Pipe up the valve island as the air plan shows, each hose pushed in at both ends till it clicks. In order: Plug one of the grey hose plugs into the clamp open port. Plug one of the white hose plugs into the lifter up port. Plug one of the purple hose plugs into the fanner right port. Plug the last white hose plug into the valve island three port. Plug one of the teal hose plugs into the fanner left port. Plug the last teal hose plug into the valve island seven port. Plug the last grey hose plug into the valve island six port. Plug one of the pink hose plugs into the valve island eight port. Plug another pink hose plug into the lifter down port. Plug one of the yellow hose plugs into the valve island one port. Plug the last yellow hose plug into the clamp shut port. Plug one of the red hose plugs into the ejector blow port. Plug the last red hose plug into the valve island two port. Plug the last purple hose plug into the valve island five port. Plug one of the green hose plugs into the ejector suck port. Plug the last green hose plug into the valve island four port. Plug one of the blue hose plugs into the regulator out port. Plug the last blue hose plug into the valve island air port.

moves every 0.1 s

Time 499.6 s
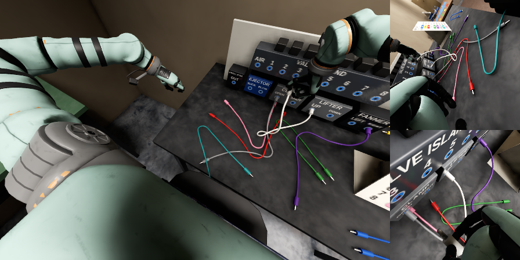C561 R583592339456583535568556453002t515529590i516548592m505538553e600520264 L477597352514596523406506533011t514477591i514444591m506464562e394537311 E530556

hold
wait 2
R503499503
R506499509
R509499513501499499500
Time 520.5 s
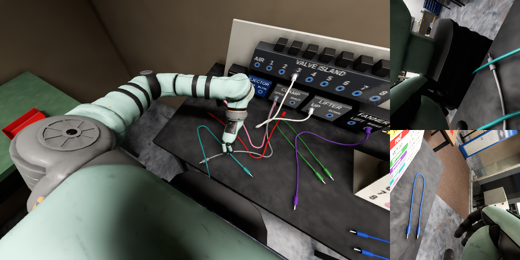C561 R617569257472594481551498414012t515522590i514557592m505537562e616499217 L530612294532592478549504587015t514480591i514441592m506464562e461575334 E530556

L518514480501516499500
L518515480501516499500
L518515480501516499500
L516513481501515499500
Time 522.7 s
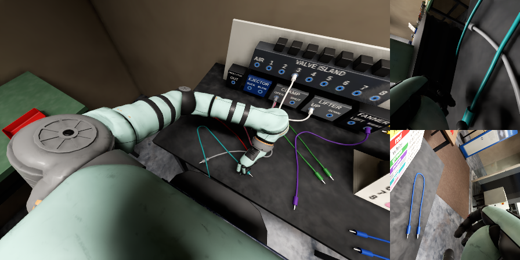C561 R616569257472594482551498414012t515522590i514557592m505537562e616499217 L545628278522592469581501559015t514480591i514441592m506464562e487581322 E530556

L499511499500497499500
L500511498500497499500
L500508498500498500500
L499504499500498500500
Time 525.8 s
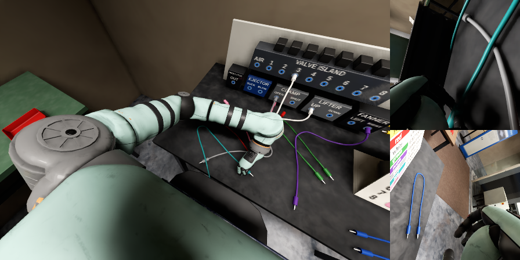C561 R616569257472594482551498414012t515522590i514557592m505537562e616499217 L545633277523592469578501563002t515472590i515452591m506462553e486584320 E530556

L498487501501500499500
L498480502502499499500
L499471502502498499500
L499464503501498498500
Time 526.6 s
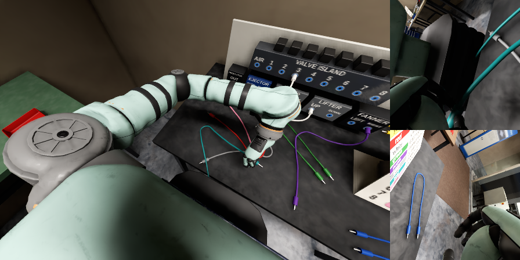C561 R616569257472594481551498414012t515522590i514557592m505537562e616499217 L545607280530592477573493568002t515472589i515452591m506462553e484569329 E530556

L498462503501495498500
L498462503501495499500
L499462503501496499500
L499462503502496498500
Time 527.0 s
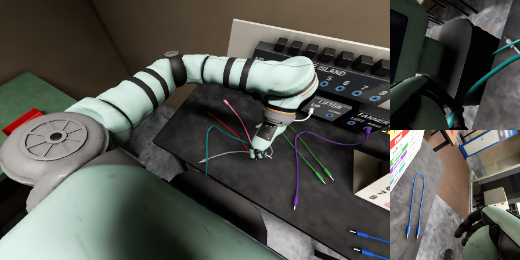C561 R616569257472594481551498414012t515522590i514557592m505537562e616499217 L545592281534592481568490573002t515472589i515452591m506462553e483558333 E530556

L499461503502496498500
L500462504501495499500
L502462504501493499500
L503462504500491500500
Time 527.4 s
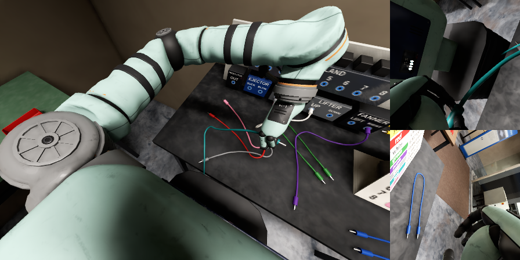C561 R616569257472594481551498414012t515522590i514557592m505537562e616499217 L546573284538592487561486578002t515472589i515452591m506462553e482545335 E530556

L503462504500491500500t501486493
L504463504500491500500
L505463504500491500500
L506463504500491500500
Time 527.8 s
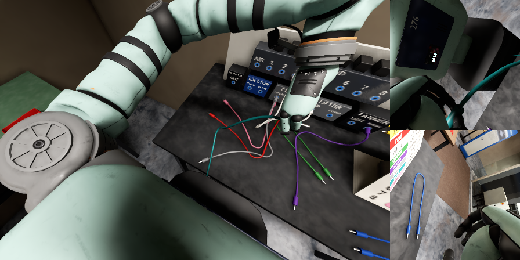C561 R616569257472594481551498414012t515522590i514557592m505537562e616499217 L548557286539592492549487586002t515472589i515452591m506462553e482533334 E530556

L507464505500490500500e505488496
L509465506500490499500e512500495
L510465506500489499500e511496494
L512465507500486500500e509486492
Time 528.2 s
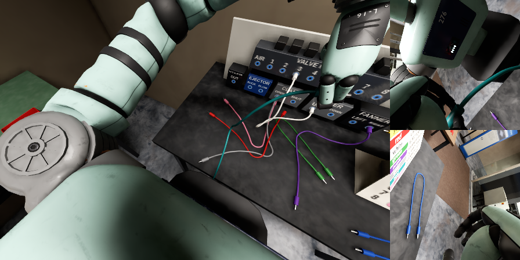C561 R616568257472594481551498414012t515522590i514557592m505537562e615498216 L553540288540592498535487593002t515472589i515452591m506462553e486528331 E530556

L516468507500484500500e507480491
L518471507500484499500
L519475508500485499500
L518479507501487499500t502486494i504516489
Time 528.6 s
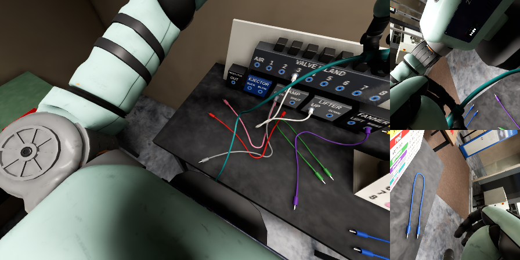C561 R616569257472594482551498414012t515522590i514557592m505537562e616499217 L561529293539592507511487599002t515472589i515452591m506462553e489519327 E530556

L515484505501490499500
L510488504500493499500
L504493502500496500500
hold
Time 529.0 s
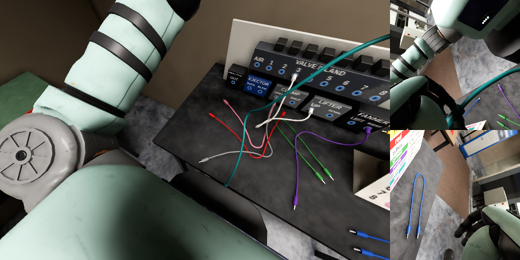C561 R616569257472594481551498414012t515522590i514557592m505537562e616499217 L566524295538592512500487599002t515472590i515452591m506462553e492515324 E530556

hold
hold
hold
hold
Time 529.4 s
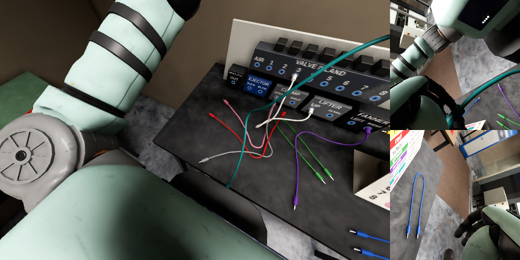C561 R616569257472594482551498414012t515522590i514557592m505537562e616499217 L567524295538592512500487599002t515472590i515452591m506462553e492515324 E530556

hold
hold
hold
hold
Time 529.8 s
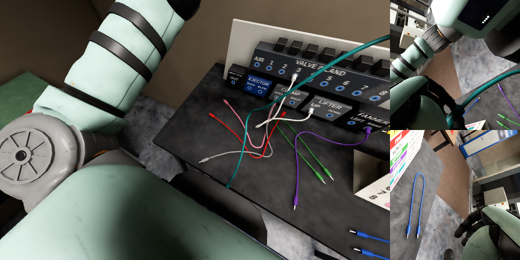C561 R616569257472594482551498414012t515522590i514557592m505537562e616499217 L567524295538592512500487599002t515472590i515452591m506462553e492515324 E530556

hold
hold
hold
hold
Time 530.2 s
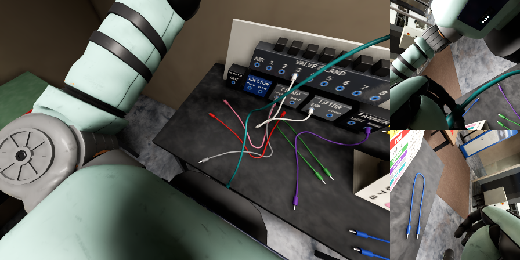C561 R616569257472594482551498414012t515522590i514557592m505537562e616499217 L567524295538592512500487599002t515472590i515453591m506462553e492515324 E530556

hold
hold
hold
hold
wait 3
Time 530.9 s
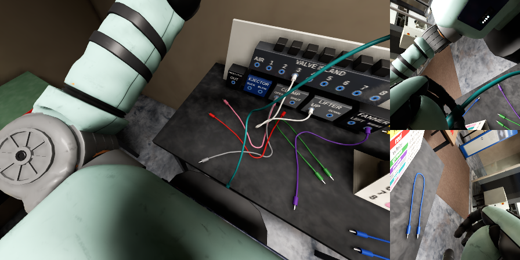C561 R616569257472594482551498414012t515522590i514557592m505537562e616499217 L567524295538592512500487599002t515472590i515453591m506462553e492515324 E530556

hold
hold
hold
hold
hold
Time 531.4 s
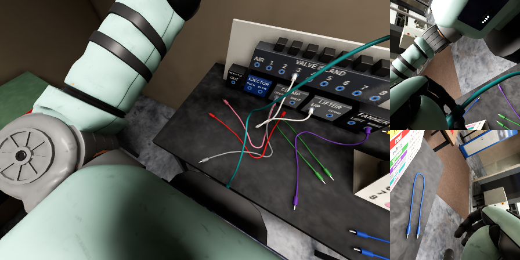C561 R616569257472594482551498414012t515522590i514557592m505537562e616499217 L567524295538592512500487599002t515473590i515453591m506462553e492515324 E530556

hold
hold
hold
hold
hold
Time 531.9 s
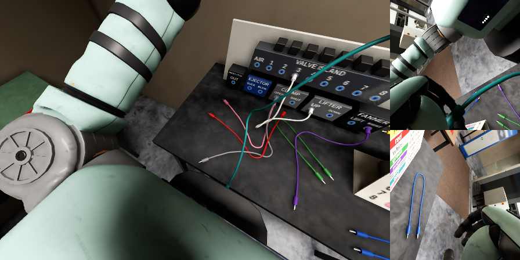C561 R616569257472594482551498414012t515522590i514557592m505537562e616499217 L567524295538592512500487599002t515473590i515453591m506462553e492515324 E530556

hold
hold
hold
hold
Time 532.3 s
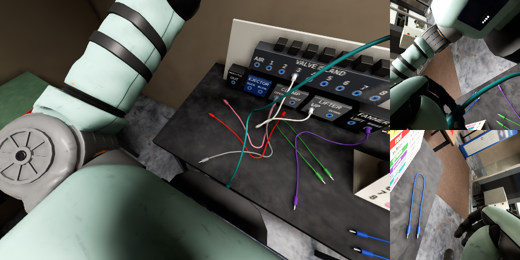C561 R616569257472594482551498414012t515522590i514557592m505537562e616499217 L567524295538592512500487599002t515473590i515453591m506462553e492515324 E530556

hold
hold
hold
hold
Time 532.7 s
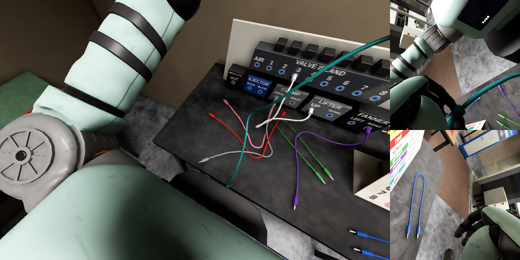C561 R616569257472594482551498414012t515522590i514557592m505537562e616499217 L567524295538592512500487599002t515473590i515453591m506462553e492515324 E530556

hold
hold
hold
hold
hold
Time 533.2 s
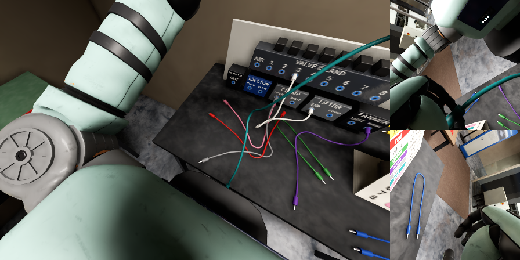C561 R616569257472594482551498414012t515522590i514557592m505537562e616499217 L567524295538592512500487599003t515473590i515453591m506462553e492515324 E530556

hold
hold
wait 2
Lt502484492i503515490
hold
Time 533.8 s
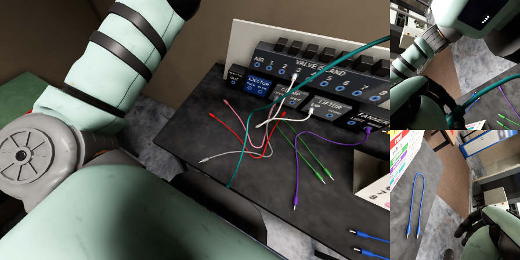C561 R616569257472594482551498414012t515522590i514557592m505537562e616499217 L567524295538592512500487599002t514473590i516453591m506462553e492515324 E530556

hold
hold
hold
hold
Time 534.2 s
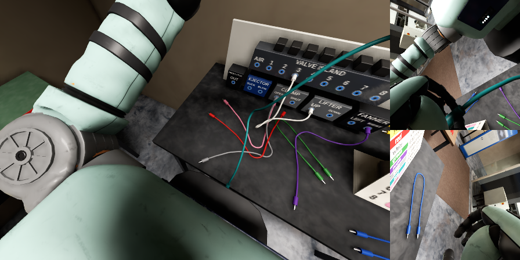C561 R616569257472594482551498414012t515522590i514557592m505537562e616499217 L567524295538592512500487599002t514473590i516453591m506462553e492515324 E530556

hold
hold
hold
hold
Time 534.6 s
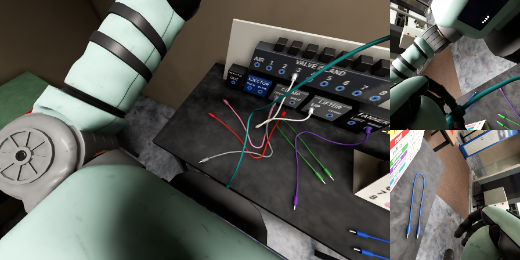C561 R616569257472594482551498414012t515522590i514557592m505537562e616499217 L567524295538592512500487599002t514473590i516453591m506462553e492515324 E530556

hold
hold
hold
hold
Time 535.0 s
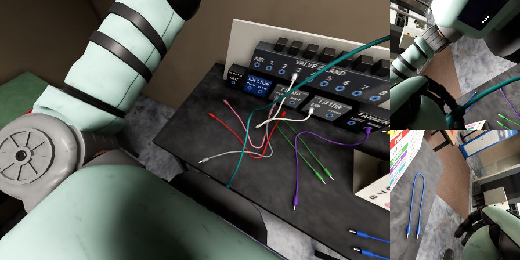C561 R616569257472594482551498414012t515522590i514557592m505537562e616499217 L567524295538592512500487599002t514473590i516453591m506462553e492515324 E530556

hold
hold
hold
hold
